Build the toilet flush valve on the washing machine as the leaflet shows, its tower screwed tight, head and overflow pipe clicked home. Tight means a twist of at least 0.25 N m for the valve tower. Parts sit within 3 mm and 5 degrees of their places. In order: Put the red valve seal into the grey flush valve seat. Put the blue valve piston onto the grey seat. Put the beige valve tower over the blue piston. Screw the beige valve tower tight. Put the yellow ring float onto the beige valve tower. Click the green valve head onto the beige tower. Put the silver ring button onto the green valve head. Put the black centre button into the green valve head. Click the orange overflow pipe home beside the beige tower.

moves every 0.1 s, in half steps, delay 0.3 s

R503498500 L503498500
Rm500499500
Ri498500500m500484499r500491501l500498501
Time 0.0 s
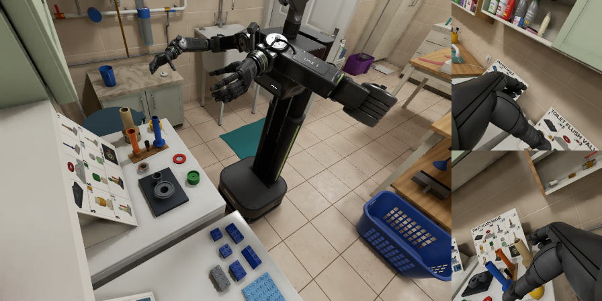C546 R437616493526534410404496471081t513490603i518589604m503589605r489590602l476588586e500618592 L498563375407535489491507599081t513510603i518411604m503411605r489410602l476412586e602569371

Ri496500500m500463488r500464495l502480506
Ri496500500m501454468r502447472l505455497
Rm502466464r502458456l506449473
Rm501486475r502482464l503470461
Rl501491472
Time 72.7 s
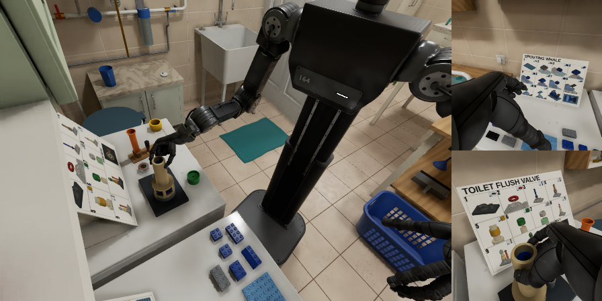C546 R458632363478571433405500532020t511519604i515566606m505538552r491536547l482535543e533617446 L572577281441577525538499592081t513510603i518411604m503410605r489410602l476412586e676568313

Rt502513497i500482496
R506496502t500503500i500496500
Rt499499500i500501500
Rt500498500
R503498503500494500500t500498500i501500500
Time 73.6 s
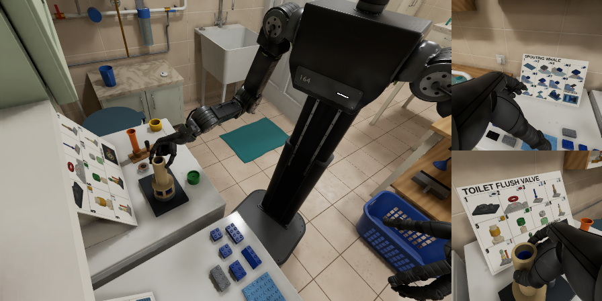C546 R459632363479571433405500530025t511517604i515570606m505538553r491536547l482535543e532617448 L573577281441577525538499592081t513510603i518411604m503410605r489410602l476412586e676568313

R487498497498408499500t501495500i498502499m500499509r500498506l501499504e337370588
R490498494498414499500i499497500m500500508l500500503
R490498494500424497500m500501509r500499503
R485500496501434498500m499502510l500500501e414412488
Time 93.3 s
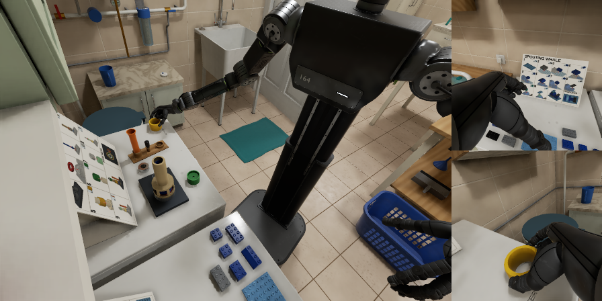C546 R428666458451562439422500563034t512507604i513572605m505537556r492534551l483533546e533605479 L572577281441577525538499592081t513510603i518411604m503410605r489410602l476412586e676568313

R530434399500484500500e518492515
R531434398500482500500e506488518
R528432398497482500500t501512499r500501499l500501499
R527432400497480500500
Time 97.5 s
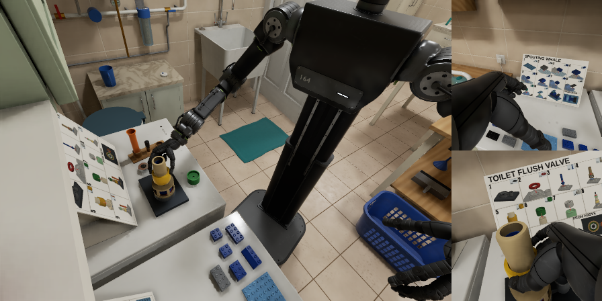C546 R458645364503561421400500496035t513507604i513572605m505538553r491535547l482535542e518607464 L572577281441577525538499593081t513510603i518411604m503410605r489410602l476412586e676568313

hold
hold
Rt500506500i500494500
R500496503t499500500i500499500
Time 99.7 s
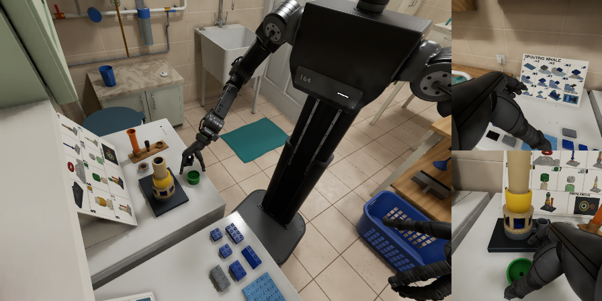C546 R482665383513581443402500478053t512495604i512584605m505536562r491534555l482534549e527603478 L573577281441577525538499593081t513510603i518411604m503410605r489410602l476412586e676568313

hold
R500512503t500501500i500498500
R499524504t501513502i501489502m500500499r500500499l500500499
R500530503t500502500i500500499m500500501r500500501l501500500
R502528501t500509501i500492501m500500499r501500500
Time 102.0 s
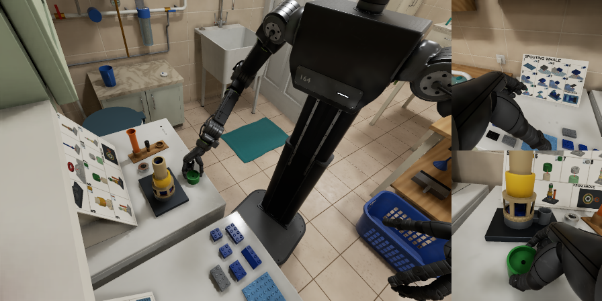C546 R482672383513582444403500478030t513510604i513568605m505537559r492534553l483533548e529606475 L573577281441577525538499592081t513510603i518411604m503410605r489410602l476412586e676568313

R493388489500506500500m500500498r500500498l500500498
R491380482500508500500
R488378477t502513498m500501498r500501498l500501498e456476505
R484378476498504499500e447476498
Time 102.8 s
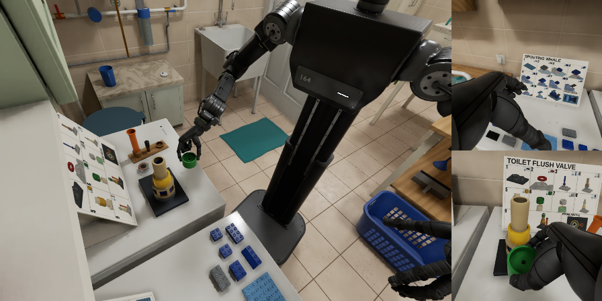C546 R479636378510582444401500483030t513510604i513568606m505538553r492534548l482534543e516597480 L573577281441577525538499592081t513510603i518411604m503410605r489410602l476412586e676568313

R427446460e439486451
R421482452e451500440
R428506452
R447516461
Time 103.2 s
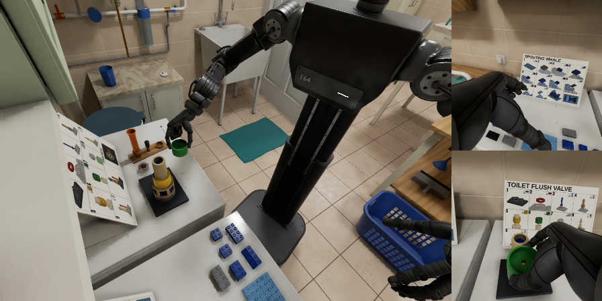C546 R470618373510582443401500483031t513509604i513568605m505538553r491535547l482535543e504592474 L572577281441577525538500593081t513510603i518411604m503410605r489410602l476412586e676568313

R471514478
hold
hold
hold
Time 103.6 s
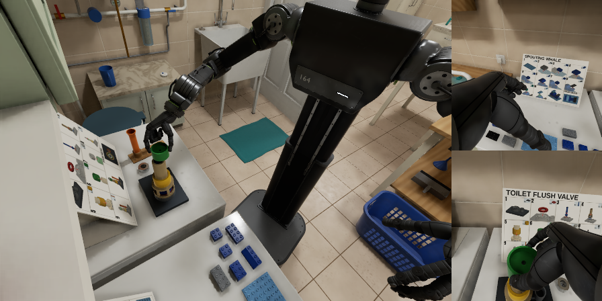C546 R458618365510582444401501483031t513509604i513568605m505538553r491535547l482535543e499594466 L572577281441577525538499593081t513510603i518411604m503410605r489410602l476412586e676568313

hold
Rt501516498i501486498r500501500
R502504501t502523496i502479496
R503508500t502524496i502478496
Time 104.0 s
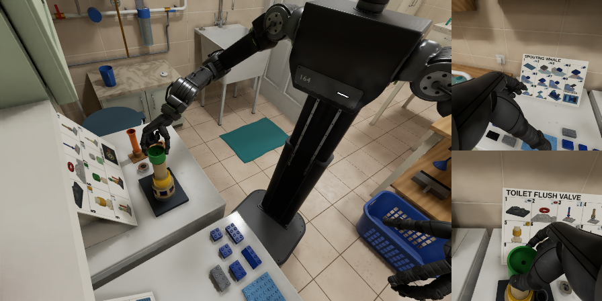C546 R457619364510582443401500483031t513509604i513568605m505538553r491535547l482535543e499594464 L573577281441577525538499592081t513510603i518411604m503410605r489410602l476412586e676568313

R504512501t501525495i502476495
R502512501
R502512501
R502512501
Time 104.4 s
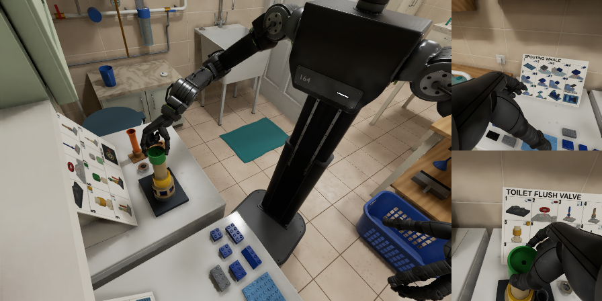C546 R457620363510582443401500483029t513510604i513567605m505538553r491536547l482535543e500595464 L572577281441577525538499592081t513510603i518411604m503410605r489410602l476412586e676568313

R503512503
R502512504
R500514503
R500516503
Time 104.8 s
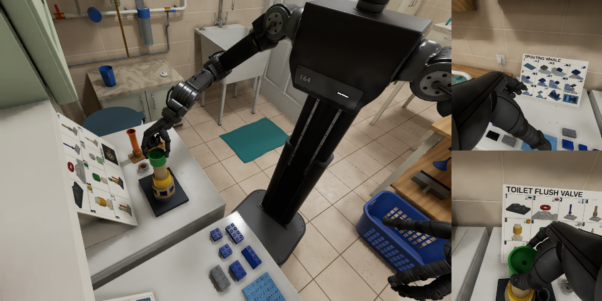C546 R457622363510582443401500483029t512511604i512567605m505538553r491536547l482535543e500596464 L572577281441577525538499592081t513510603i518411604m503410605r489410602l476412586e676568313

R500518503
R500520503
R500522503
R500524503
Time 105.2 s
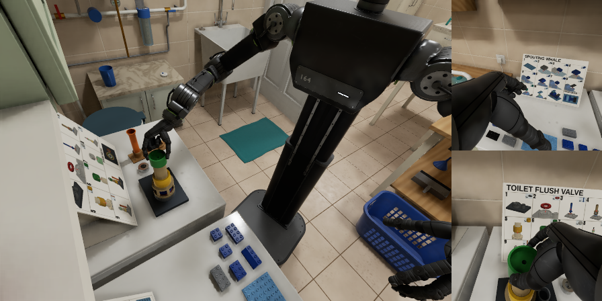C546 R457624363510581443401500483029t514511604i513567605m505538553r491536547l482535543e501596464 L573577281441577525538500592081t513510603i518411604m503410605r489410602l476412586e676568313

hold
Rt497524495r500500499l500500499
hold
hold
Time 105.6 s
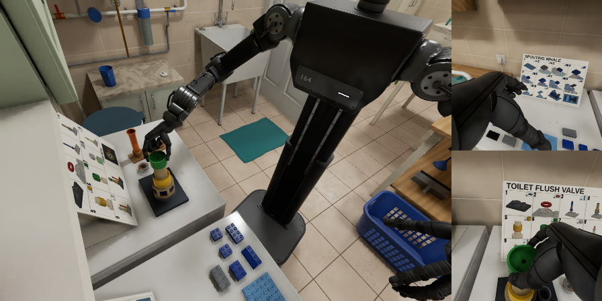C546 R457626363510581443401500483029t515511604i513567605m505538553r491536547l482535543e502597464 L573577281441577525538500592081t513510603i518411604m503410605r489410602l476412586e676568313

R499506504
R499498504
R499490504t495524495
R499486504
hold
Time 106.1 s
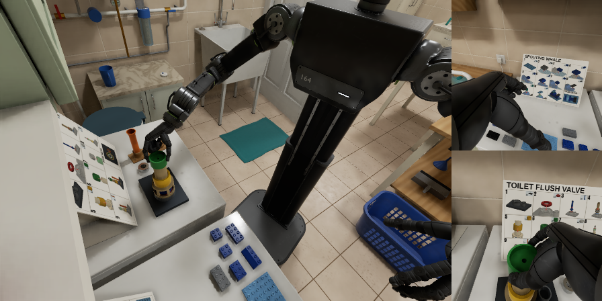C546 R457626363510582443401500483029t516511604i513567605m505538553r492536547l482535542e502597464 L573577281441577525538499593081t513510603i518411604m503410605r489410602l476412586e676568313

R499490507
R499490507
hold
hold
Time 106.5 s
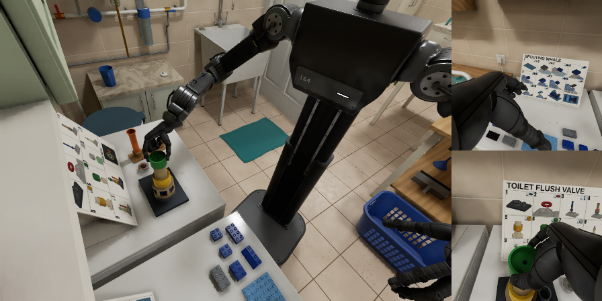C546 R457625363510582443401501483029t512511604i512567605m505538553r492536547l482535542e501597464 L572578280441577525538499593081t513510603i518411604m503410605r489410602l476412586e676568313

Rt500518497i503482497
Rt500506500i501494500
Rt500499500i500501500
R499488507t500499500
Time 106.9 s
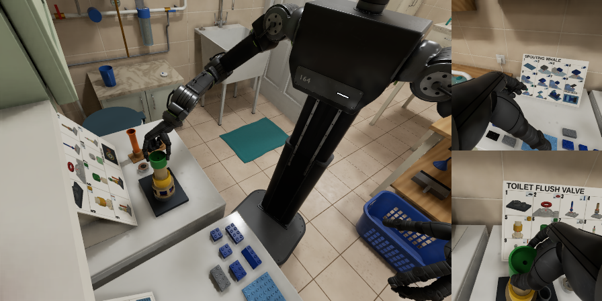C546 R457625363510582443401501483029t512510604i512567605m505538553r492536547l482535542e501597464 L572577280441577525538499592081t513510603i518411604m503410605r489410602l476412586e677568313

R498480509t500499500i500502500
R496474515t500499500i500502500
R486482530500502500500t500495500i500505500m500500501r500499501l500500501
R473498545502506501500t500491500i500510500m500499505l500499503
R457524563502516501500m500500505r500500504l501498505e506484536
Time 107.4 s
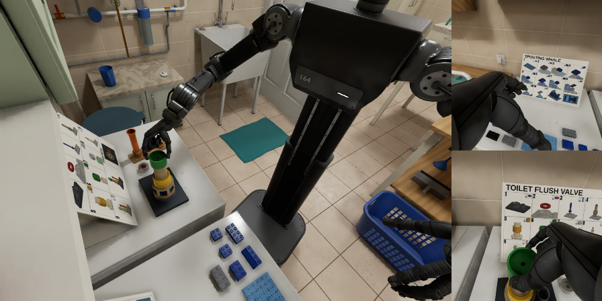C546 R457623364510582443401500483034t512507605i512570605m505538553r492536547l482535542e501596464 L573577281441577525538499592081t513510603i518411604m503410605r489410602l476412586e676568313

R445544574503526500500m500500505r500499504l500499503
R440562578503534500500t501499500i501501500m500500505r500499506
R438572574504538501500l500500501
R440582565504540501500r500500503
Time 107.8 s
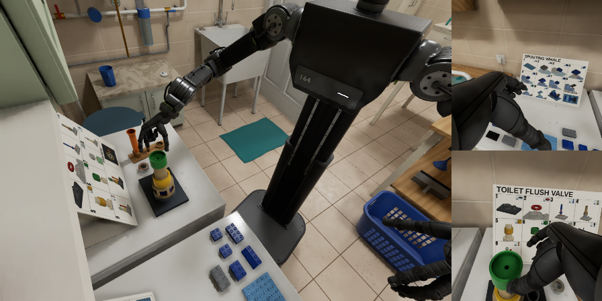C546 R451624373506582443401500489047t512499605i512580605m505537558r492535550l482533546e501593471 L572577281441577525538499592081t513510603i518411604m503410605r489410602l476412586e676568313

R442590556502540501500l501500501
R448600543499540502500r500500501l501500501
R456606534496538502500l500500501e538552443
R467610527495536503500l500500501e537550434
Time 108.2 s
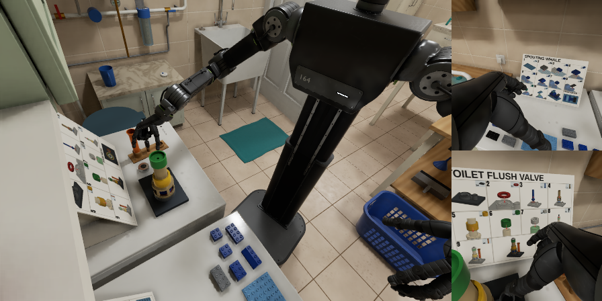C546 R439637385494583445401500512047t513499605i513580606m505537562r492534555l482533547e507598470 L572577281441577525538499592081t513510603i518411604m503410605r489410602l476412586e676568313

R478608523495532503500l500500501e537546432
R489592517497524503500l500500501e530538439
R497570510497514503500e520526454
R502540504499508502500l500500501
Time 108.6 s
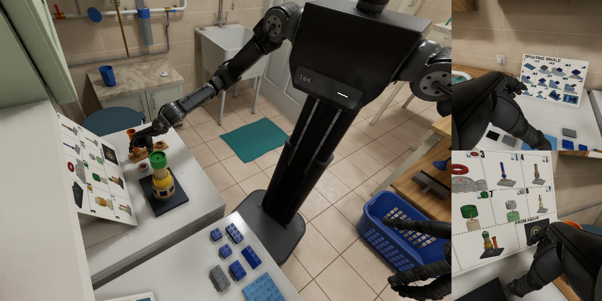C546 R431654391482582445405501532047t513499605i513580606m505537562r492534555l482533548e512605462 L572577281441577525538499593081t513510603i518411604m503410605r489410602l476412586e676568313

hold
R502504501
hold
hold
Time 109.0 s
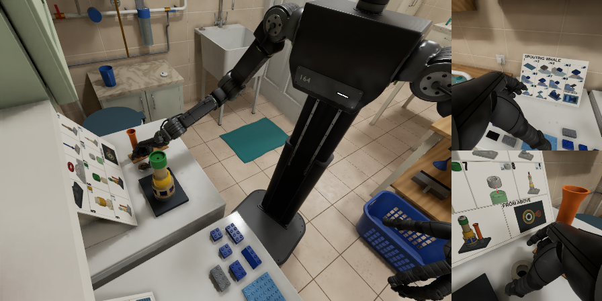C546 R429667393475580446409500542047t513499605i513580606m505537562r492534555l482533549e516610454 L572577281441577525538499593081t513510603i518411604m503410605r489410602l476412586e676568313

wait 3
R502498501
hold
hold
R503510503t500502500i500498500
R505522504t500504500i500496500
R505528504t499500500i499500500
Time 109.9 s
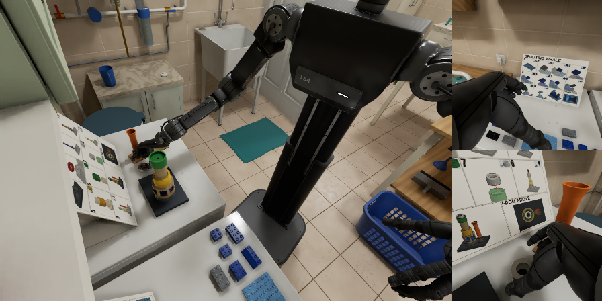C546 R429668393475581446410500543047t513499605i513580606m505537562r492534555l482533550e517610453 L572577281441577525538499592081t513510603i518411604m503410605r489410602l476412586e676568313

R503528505t500512500i500488500m500500499r500500499l501500499
Rt500501500i500498500m500500501r500499500l501500500
Rt501511500i501489500m500499500r500500499
R502502501t500496499i500504499m500500501r500500501
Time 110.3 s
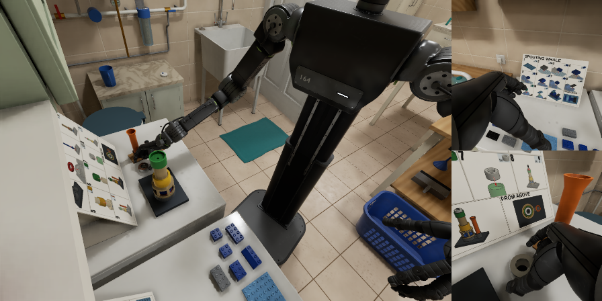C546 R430672393475581446410500543044t513501605i512578606m505537562r492534555l482533550e517611451 L572577281441577525538499592081t513510603i518411604m503410605r489410602l476412586e676568313

hold
hold
Rt500503500i500496500
R502500501t500510500i500489500
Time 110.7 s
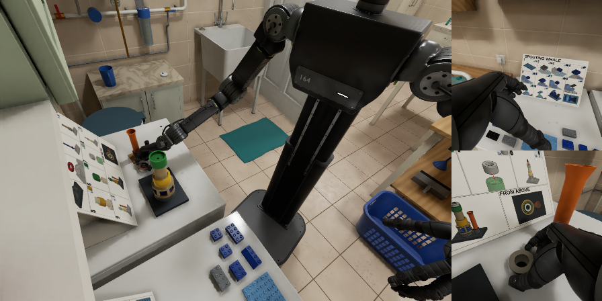C546 R430674394475581446410500543034t513507605i513571605m505537562r492534555l482533550e518611451 L572577281441577525538499592081t513510603i518411604m503410605r489410602l476412586e676568313

Rt500513500i500487500
Rt500511500i500495500
Rt500507500i500496500
Rt500499500m500500499r500500499
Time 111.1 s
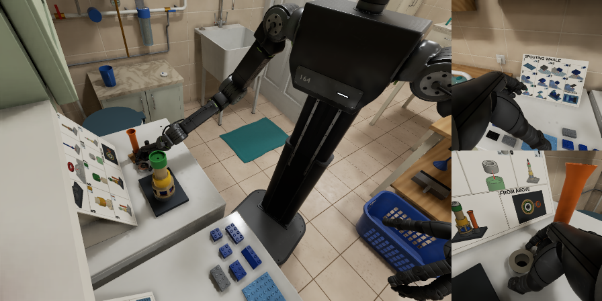C546 R430674394475581446410500543033t513508604i513569605m505537563r492534556l483533550e518611451 L572577281441577525538499592081t513510603i518411604m503410605r489410602l476412586e676568313

Rt500503500i501490499m500500498r500500498l500500498
R500498503t501508499i502487498m500500497r500500497
R502482501t501510498m500500497l500500498
R502462501t501514498i501488498m500500497r500500498l500500498
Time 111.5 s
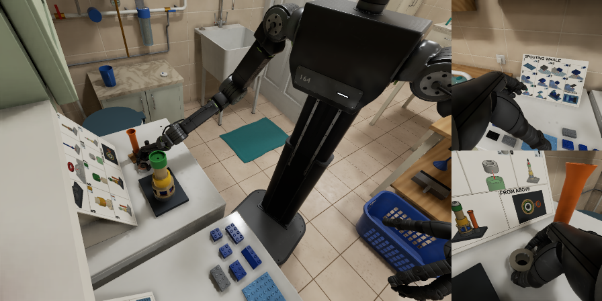C546 R430674394475581446410500543024t513514605i512565605m505537562r492534556l483533550e518611451 L573577281441577525538499592081t513510603i518411604m503410605r489410602l476412586e676568313

R504432498500496500500m500500497r500500498
R507408495500492500500r500500498l500500498e486478551
R512392489500486500500i501487497m500500497r500500498e478468560
R518386484500480500500e470462561
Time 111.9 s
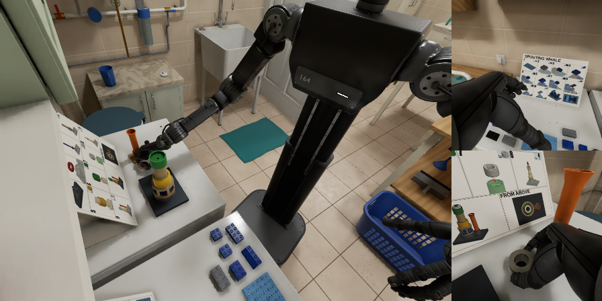C546 R430670394475581447410500543024t513513604i513562605m505537558r492534552l482533547e518611454 L572577281441577525538499592081t513510603i518411604m503410605r489410602l476412586e676568313

R524384478500476500500m500500498r500500498l500501498e467458558
R527384473498474499500m500500498e463454550
R533386467498472499500e460452542
R536388463498470499500m500501498r500501499l500501499
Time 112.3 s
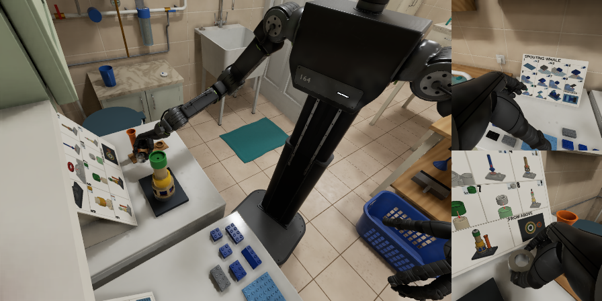C546 R433650391479581445406500535023t513513605i512562605m505537555r492533550l482533545e513605465 L572577281441577525538499592081t513510603i518411604m503410605r489410602l476412586e676568313

R542392457500468500500
R545396452499466502500
R549406445500464500500
R551420439498462499500r499501499
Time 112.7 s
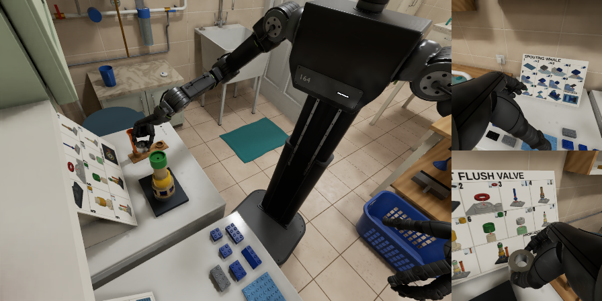C546 R438632386488581442402500521024t513513605i512562605m505537553r492534549l482535544e508598470 L572577281441577525538499592081t513510603i518411604m503410605r489410602l476412586e676568313

R552452432498464499500e464480480
R554484433498466499500
R548510443498476499500
R540522458498484499500
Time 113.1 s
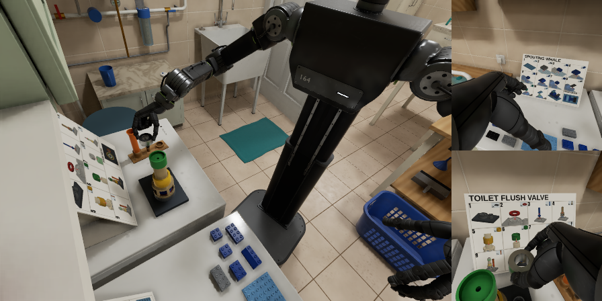C546 R448614374502581441400500496024t513513605i512562605m505538552r492535548l482535543e499591470 L572577281441577525538499593081t513510603i518411604m503410605r489410602l476412586e676568313

R525518477
hold
hold
hold
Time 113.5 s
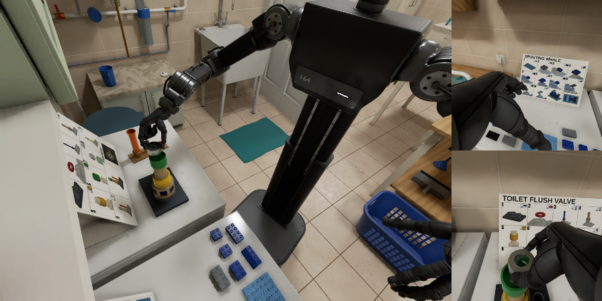C546 R456616364510581442402500483024t513513605i512562605m505538552r491535547l482535543e499594465 L572577281441577525538499593081t513510603i518411604m503410605r489410602l476412586e676568313

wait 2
R500502503
R499506504
R498510506
R499510504
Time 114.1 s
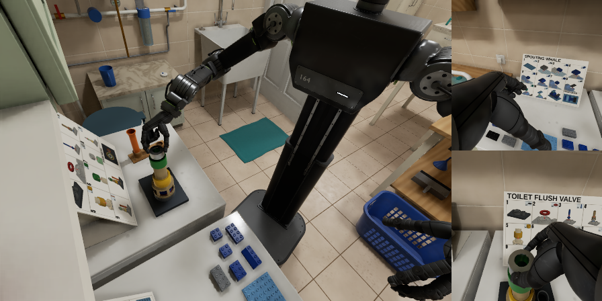C546 R457617364511581442402500482024t513513605i512562605m505538552r491535547l482535543e499594465 L572577281441577525538499592081t513510603i518411604m503410605r489410602l476412586e676568313

R500512503
R500512503
R500512503
R502512501
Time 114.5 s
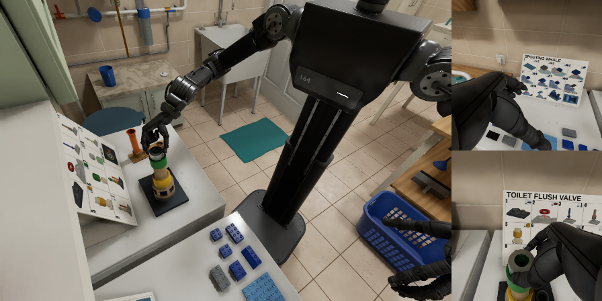C546 R457618364511580442402500482024t513513605i512562605m505538552r491535547l482535543e499594466 L572577281441577525538499592081t513510603i518411604m503410605r489410602l476412586e676568313

R502510501
hold
R502498501t500513498r500501499
hold
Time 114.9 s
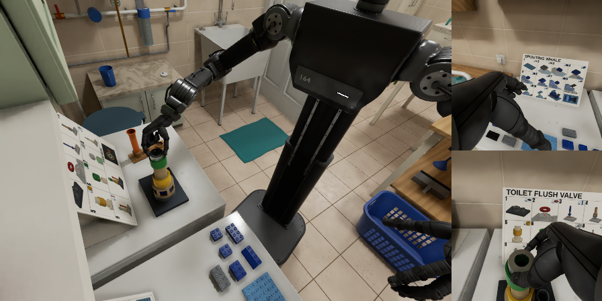C546 R457621364511580442402500482024t513513605i512562605m505538552r491535547l482535543e500595465 L572577281441577525538499592081t513510603i518411604m503410605r489410602l476412586e676568313

hold
hold
hold
hold
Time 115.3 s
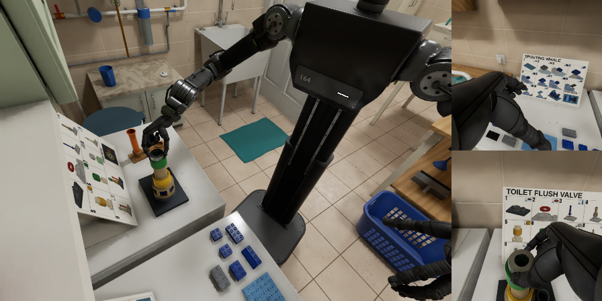C546 R457621364511581442402500482024t512513605i512562605m505538552r491536547l482535543e500595465 L572577281441577525538499592081t513510603i518411604m503410605r489410602l476412586e676568313

Rt500509499i501491499
R500496503t500503500i500497500
Rt500499500i500501500
R500494503t500499500i500501500
R501486508t500498500i500502500
R499476517502500501500t500498500i500502500
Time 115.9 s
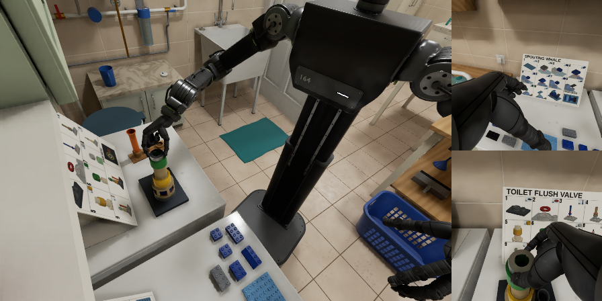C546 R457621364511580442402500482025t512513605i512562606m505538552r491536547l482535543e500595465 L572577281441577525538499592081t513510603i518411604m503410605r489410602l476412586e676568313

R495474537507502504500t500494500i500507500m500499502r500500501l500500501
R488478561513506503500t500492500i500510500m500499506r500499503l500498502
R478488586522512502500t501495500m500498506l501497503
R466492602526516503500i501504500m500499506r500499505l501499504
